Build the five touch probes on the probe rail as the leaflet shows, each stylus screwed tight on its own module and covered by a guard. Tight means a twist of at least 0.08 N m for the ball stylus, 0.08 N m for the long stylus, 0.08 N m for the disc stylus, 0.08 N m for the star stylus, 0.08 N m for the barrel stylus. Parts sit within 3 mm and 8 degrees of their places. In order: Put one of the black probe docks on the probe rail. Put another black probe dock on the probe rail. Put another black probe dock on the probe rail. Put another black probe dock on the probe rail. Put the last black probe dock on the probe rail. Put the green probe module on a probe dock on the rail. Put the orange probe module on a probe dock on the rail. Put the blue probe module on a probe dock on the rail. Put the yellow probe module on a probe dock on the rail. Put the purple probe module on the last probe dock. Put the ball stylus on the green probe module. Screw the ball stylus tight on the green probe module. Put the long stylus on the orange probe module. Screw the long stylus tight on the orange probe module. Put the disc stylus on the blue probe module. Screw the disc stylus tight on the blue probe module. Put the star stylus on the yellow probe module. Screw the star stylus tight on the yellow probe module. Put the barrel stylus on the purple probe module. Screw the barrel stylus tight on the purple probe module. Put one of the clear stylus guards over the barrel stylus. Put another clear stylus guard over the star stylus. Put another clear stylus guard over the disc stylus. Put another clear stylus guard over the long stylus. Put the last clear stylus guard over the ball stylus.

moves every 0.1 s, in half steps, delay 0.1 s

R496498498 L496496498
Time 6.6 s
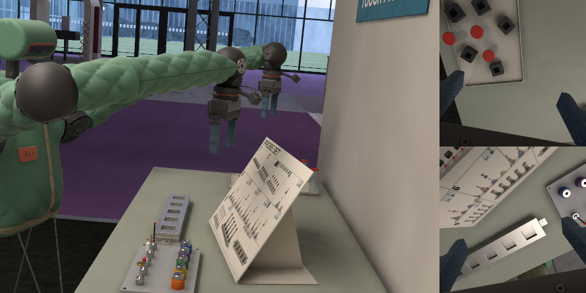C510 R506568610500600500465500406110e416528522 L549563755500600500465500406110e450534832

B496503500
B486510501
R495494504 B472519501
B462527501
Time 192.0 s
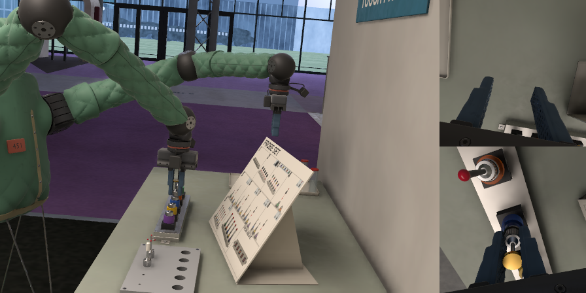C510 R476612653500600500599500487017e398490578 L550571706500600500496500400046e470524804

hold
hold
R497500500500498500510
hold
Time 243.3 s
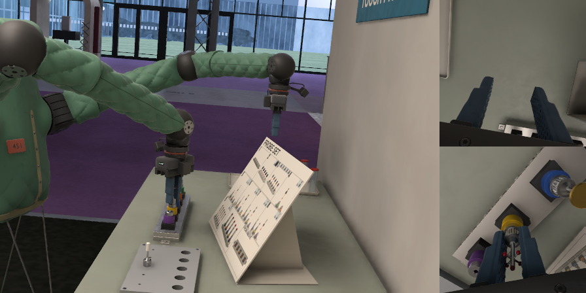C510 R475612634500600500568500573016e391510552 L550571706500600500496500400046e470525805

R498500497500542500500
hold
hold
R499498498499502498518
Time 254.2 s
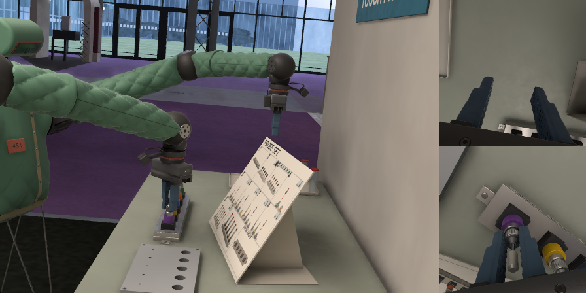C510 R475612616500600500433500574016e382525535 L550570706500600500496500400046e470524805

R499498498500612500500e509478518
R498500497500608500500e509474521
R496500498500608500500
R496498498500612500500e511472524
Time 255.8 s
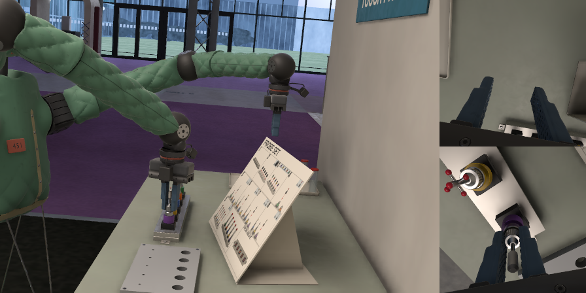C510 R475612616501600500593499465016e381498552 L550571707500600500496500400046e470524805

hold
hold
hold
R499496498500492500500
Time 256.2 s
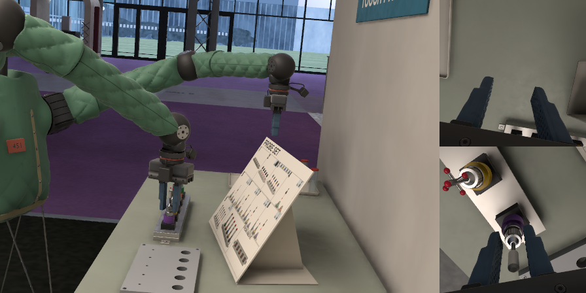C510 R475613616501600501593500464026e381498552 L550571706500600500496500400046e470524805

R499496498500454500500
R497496500500414500500
R497498500500392500500
R499498498499386498500e516554472
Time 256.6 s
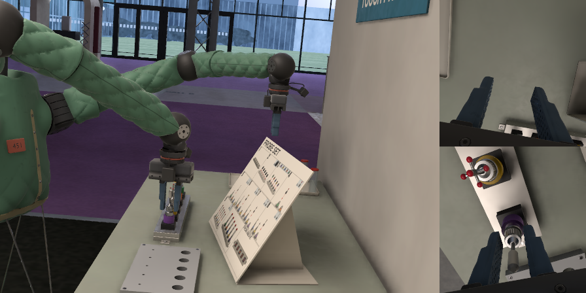C510 R475612616500600501600500494026e381502549 L550571707500600500496500400046e470524805

R499498498499388498500
R496496501500386500500
R497498500500388500500e514550479
R499498498500388500500
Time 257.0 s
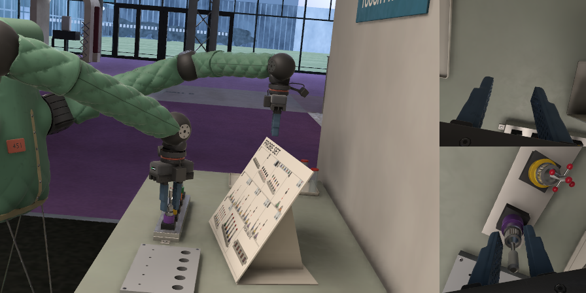C510 R475612616500600500572500569026e381511542 L550571706500600500496500400046e470524805

R497498500499388498500e513544484
R496498498500386500500
R496498498500386500500e513542484
R497498500500386500500
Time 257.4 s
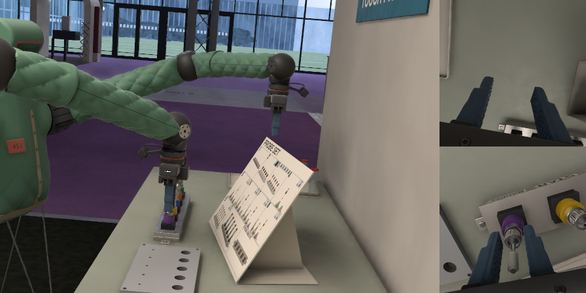C510 R475612616500600500501500600026e381519538 L550571706500600500496500400046e469525805

R498498501502386499500e513538490
R499498498502388499500
R499496498500388500500
R497498500500388500500e515536493
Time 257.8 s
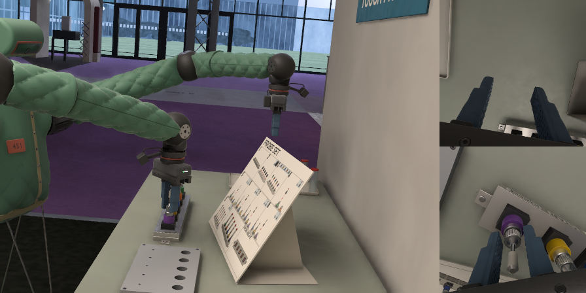C510 R475612616500600500427500569026e381526535 L550571706500600500496500400046e470525805

R497498500500386500500
R497496500499388498500e511530494
R496498498499388498500
R497498500500386500500e512530496
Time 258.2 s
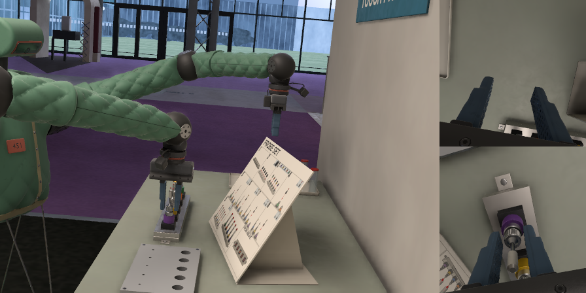C510 R475612616500600500400500495026e382531532 L550571706500600500496500400046e470524805

R497498500500388500500
R497498500500394500500e512526498
R497498500500430500500
R499496498500472500500
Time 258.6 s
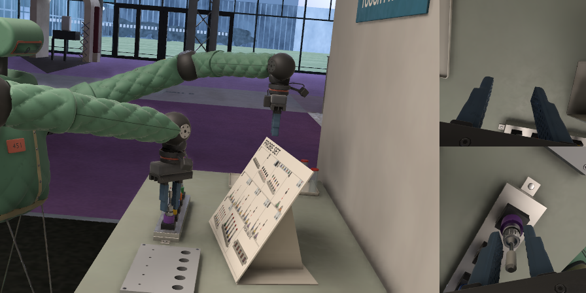C510 R475612616500600500433500425026e382536531 L550571706500600500496500400046e470524805

hold
R497498500500500500474
hold
hold
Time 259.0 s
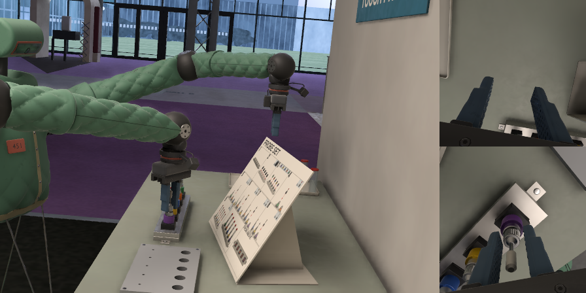C510 R475612616500600500443500418026e382537531 L550571706500600500496500400046e469525805

hold
R499498498500508500500
R499498498500548500500
R497498500500590500500e509490508
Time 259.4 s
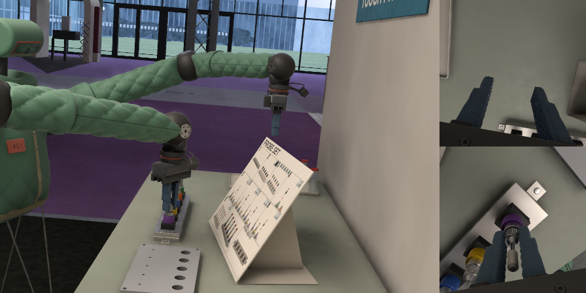C510 R475612616500600500442500419016e382537531 L550571706500600500496500400046e469525805

R497498500500612500500
R497498500500614500500e507480512
R498498497500616500500
R498498497500618500500e507482512
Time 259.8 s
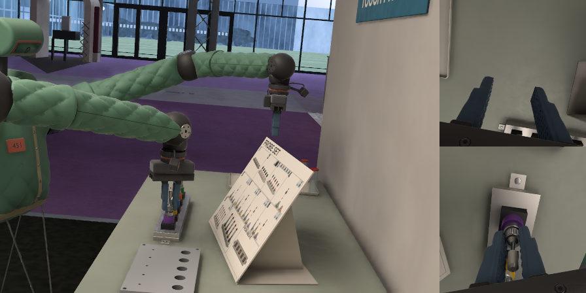C510 R475612616500600500403500476016e382533532 L550571706500600500496500400046e470524805

R498498497500618500500
R496498498500616500500e508476517
R496498498499618498500
R497498500500618500500e511474520
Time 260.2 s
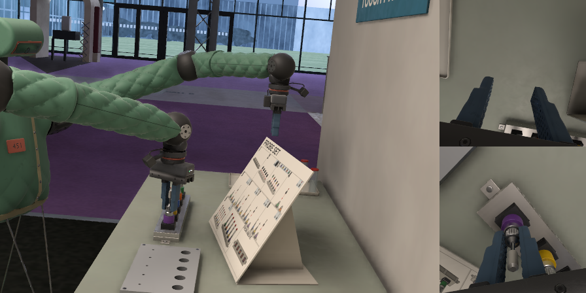C510 R475612616500600501418499557016e382527534 L550571707500600500496500400046e470525805

R497498500500618500500
R496498498500618500500e512474521
R496498498500616500500
R496498498501616502500e510472523
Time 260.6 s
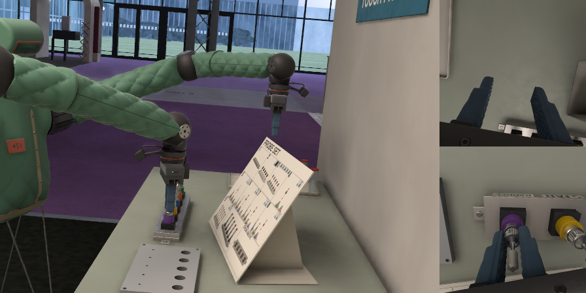C510 R475612616501600501488500599016e381520537 L550571706500600500496500400046e470525805

R497498500500616503500
R497498500498616501500
R497498500500618500500e514468530
R496498498500618500500
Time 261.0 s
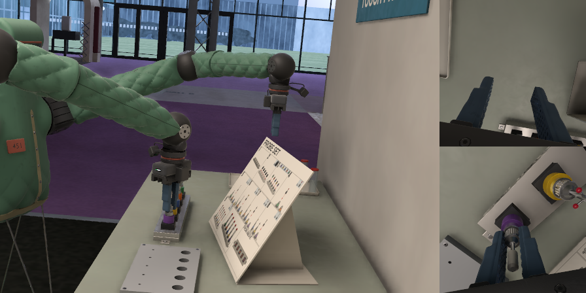C510 R475612616500600500565500576016e381513541 L550571706500600500496500400046e470525805

R496498498500618500500e513464536
R496498498500616500500
R497498500501616502500e515462542
R499498498501606502500
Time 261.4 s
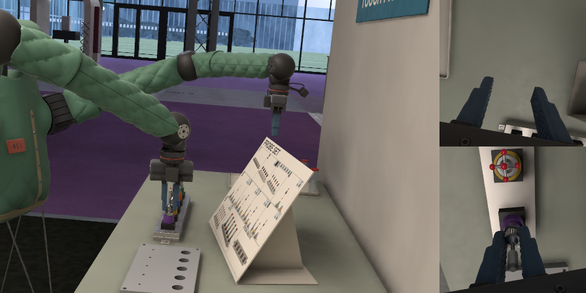C510 R475612616501600500600499501016e381503548 L550571707500600500496500400046e470525805

R497498500500570500500
R496498498500528500500
hold
hold
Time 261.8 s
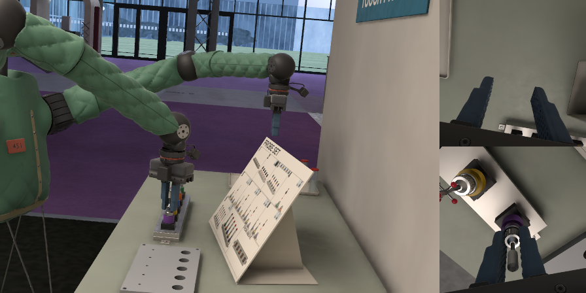C510 R475612616501600500588499452016e381497553 L550571707500600500496500400046e470525805

R497498500500500500510
hold
hold
hold
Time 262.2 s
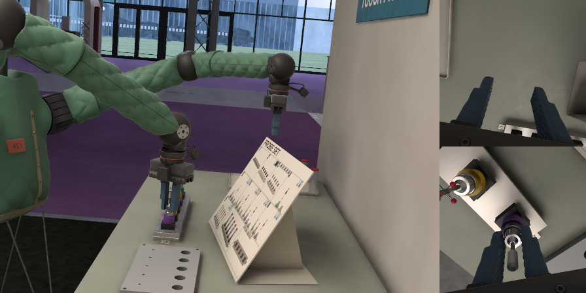C510 R475612616501600500588500452026e381497553 L550571706500600500496500400046e470525805

R499498498500474500500
R499498498500430500500
R498498497500398500500
R498498497500384500500e514556466
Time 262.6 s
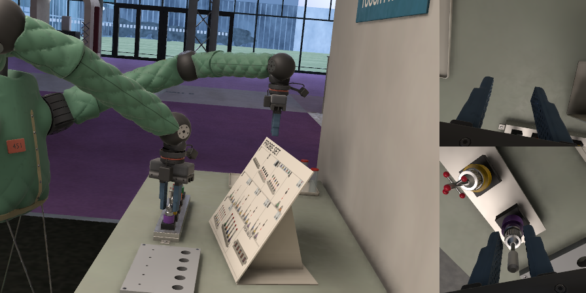C510 R475612616500600500596500471026e381500551 L550571707500600500496500400046e470525805

R497498500499382498500
R497496500499384498500
R497498500500382500500e514554473
R499498498500384500500
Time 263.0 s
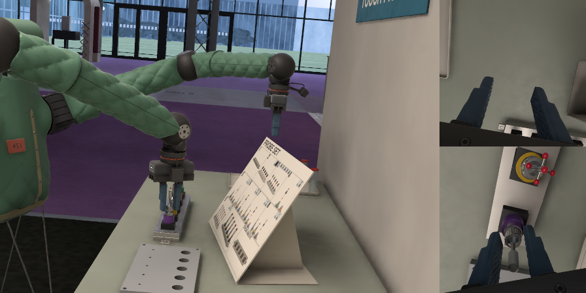C510 R475612616500600500586500552026e381510543 L550571706500600500496500400046e470525805

R497498500500384500500
R496498498500384500500e512546483
R496498498500384500500
R497498500502384499500e513542487
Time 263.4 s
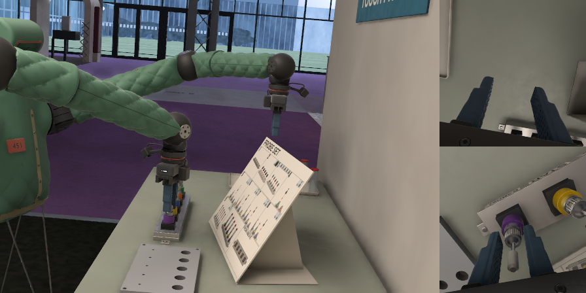C510 R475612615500600500519500598026e381518538 L550571706500600500496500400046e470524805

R497498500502384499500
R499496498499382498500e511538488
R497498500499384498500
R497498500500382500500e512534493
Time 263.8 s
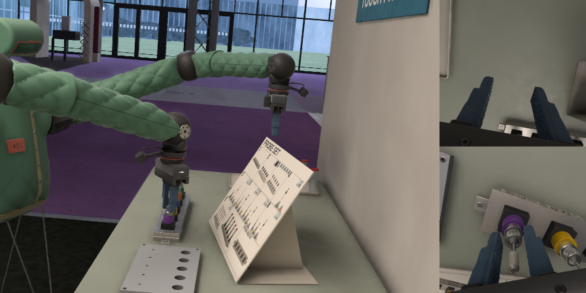C510 R475612615500600500440500580026e381525535 L550571706500600500496500400046e469524805

R497498500500382500500
R497496500500382500500
R497498500500384500500e513534494
R499498498500382500500
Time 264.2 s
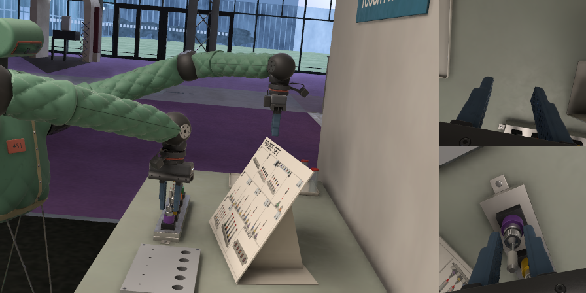C510 R475612616500600500400500509026e382531533 L550571706500600500496500400046e469525805

R499496498500384500500e513530497
R497498500500384500500
R497496500500410500500e512526498
R497498500500452500500
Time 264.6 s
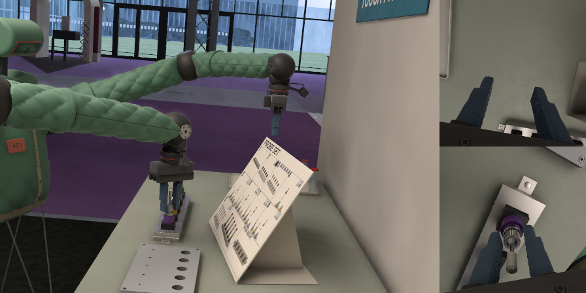C510 R475612615500600500427500432026e382536531 L550571706500600500496500400046e470524805

hold
hold
R497496500500500500474
hold
hold
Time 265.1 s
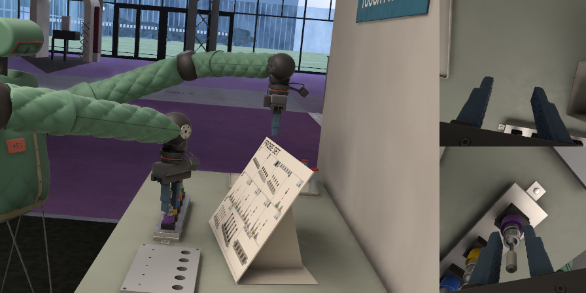C510 R475612616500600500443500418026e382537531 L550571706500600500496500400046e470524805

hold
hold
hold
R497498500500524500500
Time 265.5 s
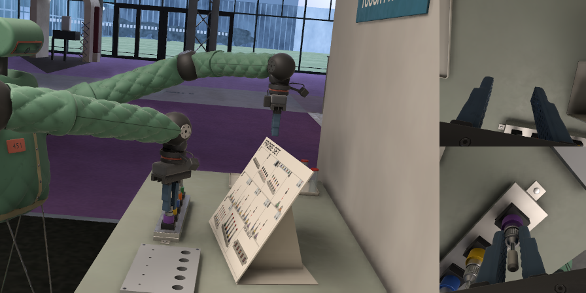C510 R475612616500600500443500418016e383537531 L550571706500600500496500400046e470524805

R497498500500570500500e509494508
R497498500500604500500e506480511
R497498500500616500500
R497498500500618500500
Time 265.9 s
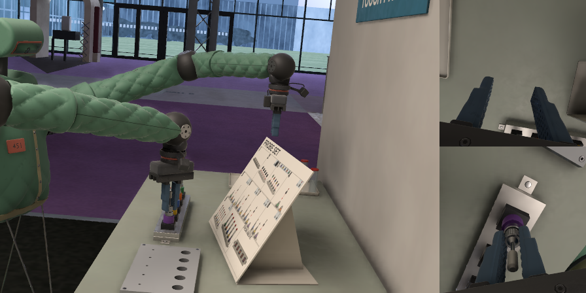C510 R475612616500600500415500448016e382535531 L550571706500600500496500400046e470524805

R497498500500616500500e507480512
R497498500500614500500
R497498500500618500500
R497498500500616500500e508480514
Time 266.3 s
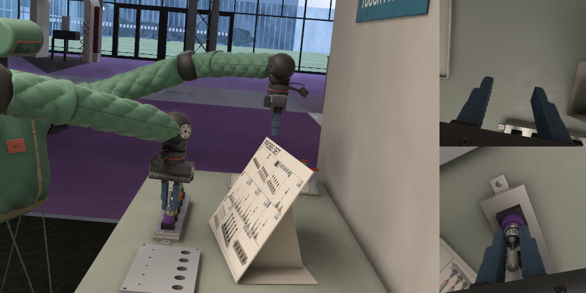C510 R475612616500600500404500529016e382529533 L550571706500600500496500400046e470525805

R497498500502616499500
R497498500500616500500e509476518
R497498500500618500500
R497498500500616500500e512474521
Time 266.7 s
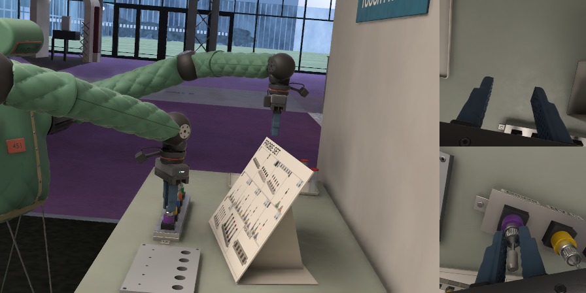C510 R475612616500600500458500591016e381524536 L550571706500600500496500400046e470525805

R498498497500618500500
R496498498500618500500e510470523
R497498500500618500500
R497498500500618500500e512468528
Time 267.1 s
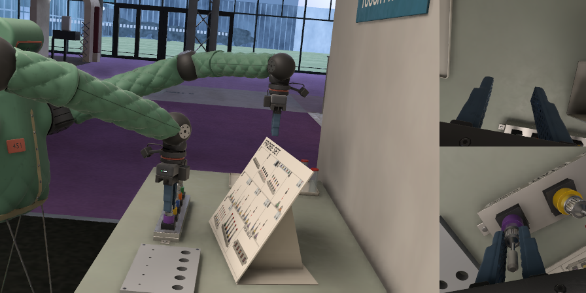C510 R475612616500600500539500592016e381517539 L550571707500600500496500400046e470524805

R497498500503616500500
R497498500500616500500e512466531
R496498498500618500500
R497498500500616500500e513462538
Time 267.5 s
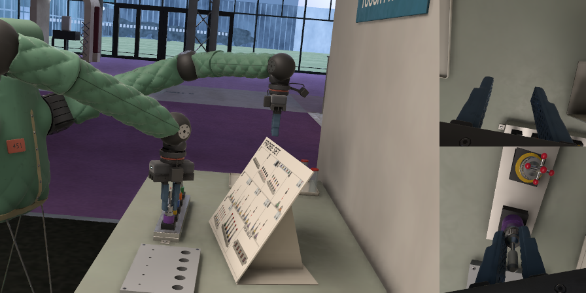C510 R475612616500600500595500532016e381508544 L550571706500600500496500400046e470525805

R496498498501616502500
R498498497501592502500
R498498497500548500500
hold
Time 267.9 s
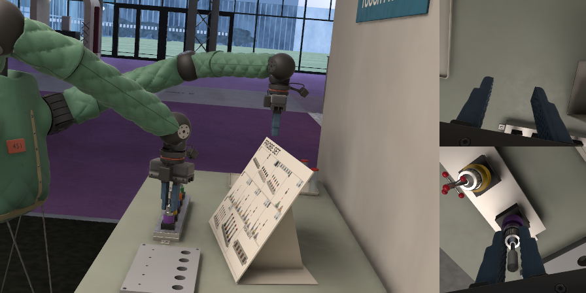C510 R475612616500600500590500457016e381499551 L550571707500600500496500400046e470525805

hold
hold
R497498500500500500510
hold
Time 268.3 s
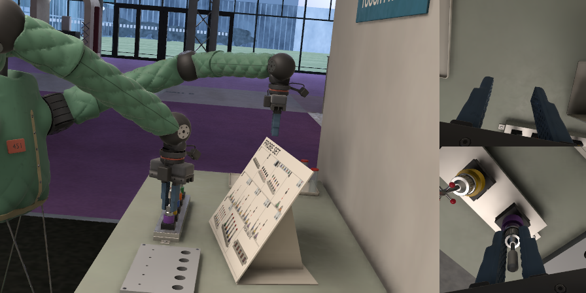C510 R475612616500600500587500451016e381498552 L550571706500600500496500400046e470525805

hold
hold
hold
hold
R497498500500474500500
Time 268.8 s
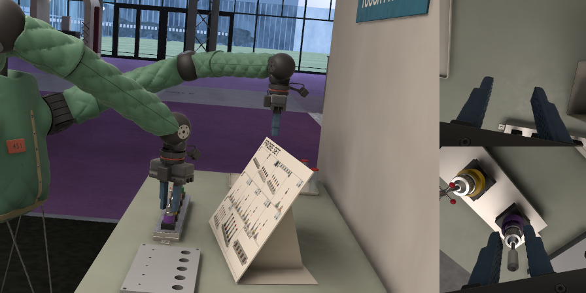C510 R475612616500600500587500451026e381498552 L550571706500600500496500400046e470525805

R497498500500430500500e515536480
R498498497500396500500
R498498497499384498500
R497498500499384498500e514556469
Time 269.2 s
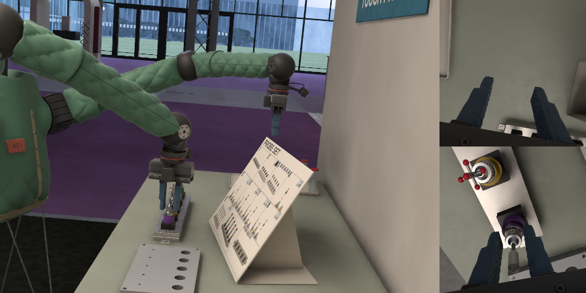C510 R475612616500600500600500491026e381503548 L550571707500600500496500400046e470524805

R497496500500384500500
R497496500500382500500e513548477
R497498500500382500500
R497498500500382500500
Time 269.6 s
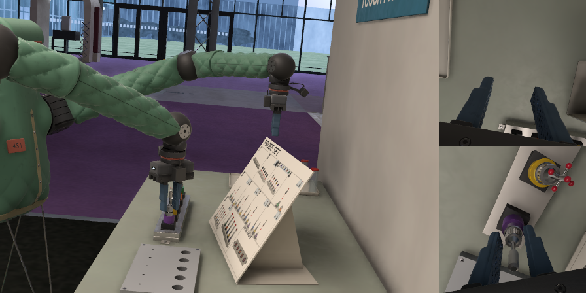C510 R475612616500600500573500568026e381513542 L550571706500600500496500400046e470524805

R497500500500384500500e513548482
R498498497502384499500
R497496500502384499500e514542489
R497498500500384500500
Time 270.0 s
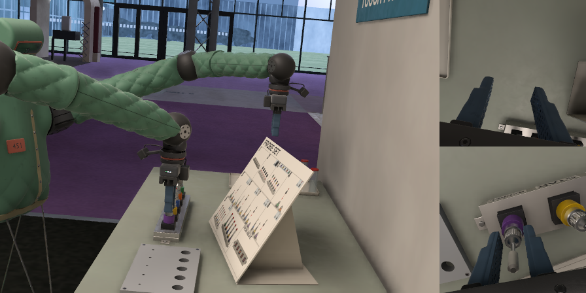C510 R475612616500600500498500600026e381521537 L550571706500600500496500400046e470524805

R499498498499384498500e514536492
R497498500499382498500
R497496500500384500500e512536493
R497498500500386500500
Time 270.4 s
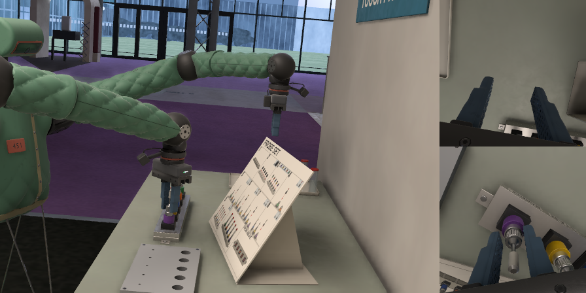C510 R475612616501600500424501565026e382527534 L550571706500600500496500400046e470524805

R499498498500384500500e513536494
R497498500500384500500
R497498500500384500500e512530496
R497498500500382500500
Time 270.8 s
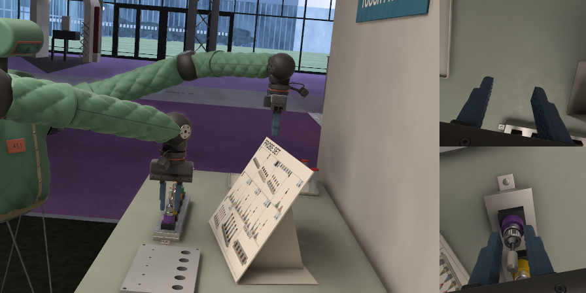C510 R475612616500600500401500488026e382533532 L550571706500600500496500400046e469524805

R497496500500384500500e510526497
R497496500500406500500
R499498498500454500500
R499500498500488500500
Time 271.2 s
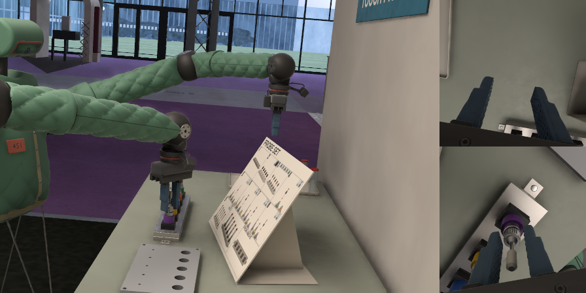C510 R475612616500600500438500421026e382537531 L550571706500600500496500400046e470524805

hold
R497496500500500500474
hold
hold
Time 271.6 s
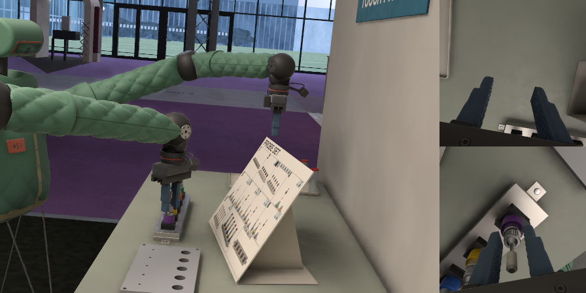C510 R475612616500600500443500418025e383538530 L550571706500600500496500400046e469524805

hold
R497496500500526500500
R497496500500570500500e509492508
R497498500500604500500
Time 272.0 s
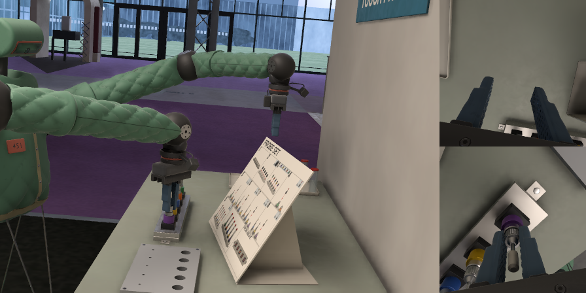C510 R475612616500600500438500422016e383538531 L550571706500600500496500400046e469524805

R497498500500616500500e506480511
R497496500500618500500
R497498500500616500500
R499498498500616500500e507480512
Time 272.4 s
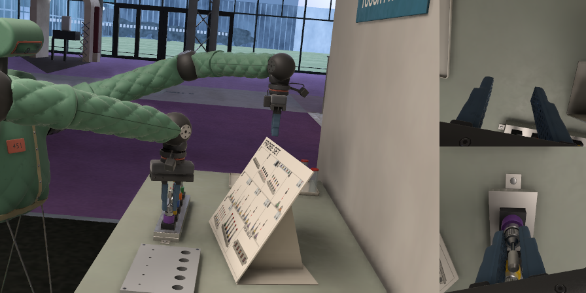C510 R475612616500600500401500488016e382533532 L550571706500600500496500400046e469525805

R499496498500616500500
R497496500499616498500
R496498498499618498500e507478515
R496498498500616500500
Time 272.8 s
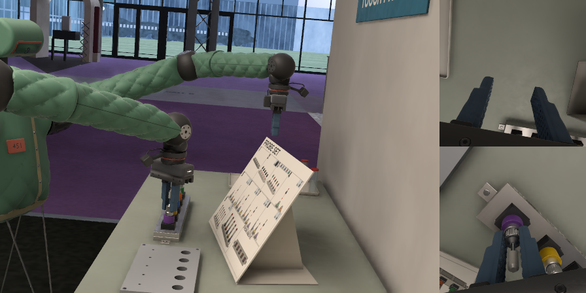C510 R475612616500600500425500566016e382528534 L550571706500600500496500400046e469525805

R498496497500616500500e509474518
R499498498500618500500
R497496500500618500500e510470523
R496498498500618500500
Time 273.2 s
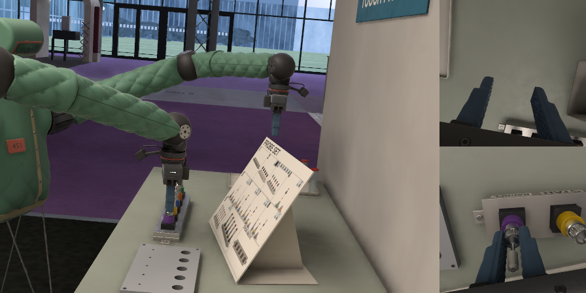C510 R475612616500600501498499600016e381521537 L550571706500600500496500400046e470524805

R496498498500616500500e511468527
R496498498500616500500
R497496500498618501500
R497498500500616503500e515468532
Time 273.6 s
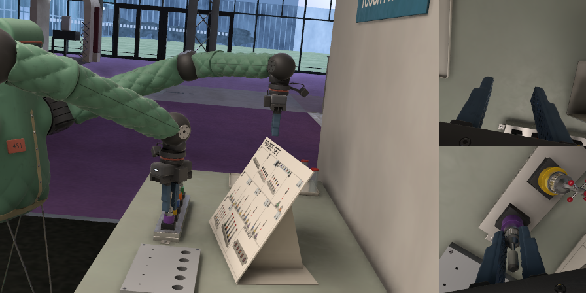C510 R475613616501600501574499568016e381513541 L550571706500600500496500400046e470524805

R499498498501616502500
R496496498500618500500
R496498498500618500500e515460542
R496498498500592500500
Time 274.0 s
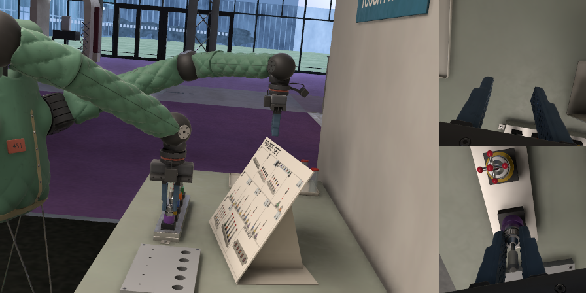C510 R475613616501600500600499491016e381504547 L550571706500600500496500400046e470525805

R497496500500548500500
hold
hold
hold
